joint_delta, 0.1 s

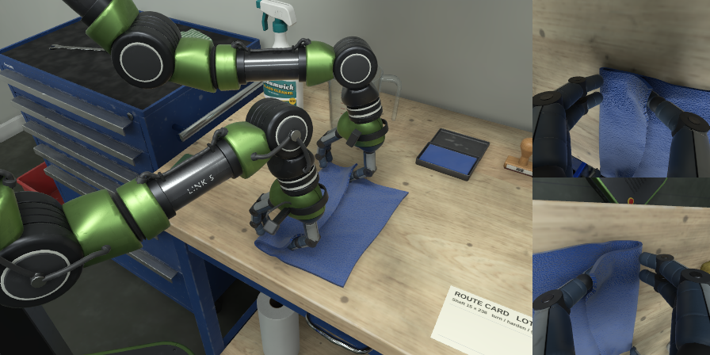R joints -24 9 91 -15 -89 -118, 475 -26 929, -27 26 -93, -73 57 37, 41, tips 0 -30 145, 12 29 146, -12 29 146. L joints -11 31 59 10 -74 146, 626 127 929, -27 26 -93, 67 -64 -37, 41, tips 0 29 145, 12 -29 147, -12 -29 146. Torso joints 764. Camera 409 -573 1520, 7 76 -64, 99 -15 -7

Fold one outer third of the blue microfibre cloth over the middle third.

R506504500501498493502t500498501i500500500m500501500 L498509491502499503502t500501500i500499500m500500500
